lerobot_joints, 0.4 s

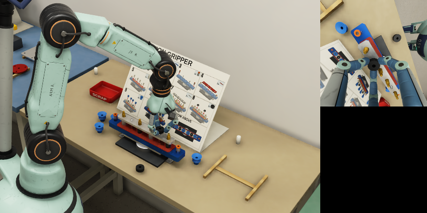R joints 16 -2 119 4 54 -154, 336 -97 974, -1 0 -100, -72 69 1, 23, tips 0 -19 146, 17 10 146, -17 9 146. Torso joints 191. Base. Camera -428 -1112 1966, 49 65 -58, 81 -59 2
{"j1.pos": 16.3, "j2.pos": -2.3, "j3.pos": 119.0, "j4.pos": 3.8, "j5.pos": 53.7, "j6.pos": -154.4, "grip.pos": 16, "thumb_x.pos": 0.0, "thumb_y.pos": -19.3, "thumb_z.pos": 145.6, "index_x.pos": 17.1, "index_y.pos": 9.6, "index_z.pos": 146.0, "middle_x.pos": -17.2, "middle_y.pos": 9.3, "middle_z.pos": 145.6, "t1.pos": 191.4, "forward.pos": 0.0, "left.pos": 0.0, "turn_left.pos": 0.0}

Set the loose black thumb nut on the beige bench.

{"j1.pos": 21.8, "j2.pos": -3.7, "j3.pos": 115.9, "j4.pos": 4.8, "j5.pos": 58.5, "j6.pos": -148.8, "grip.pos": 6, "thumb_x.pos": 0.0, "thumb_y.pos": -8.5, "thumb_z.pos": 141.0, "index_x.pos": 1.8, "index_y.pos": 1.1, "index_z.pos": 137.8, "middle_x.pos": -2.3, "middle_y.pos": 1.4, "middle_z.pos": 138.2, "t1.pos": 191.4, "forward.pos": 0.1, "left.pos": 0.0, "turn_left.pos": 0.0}
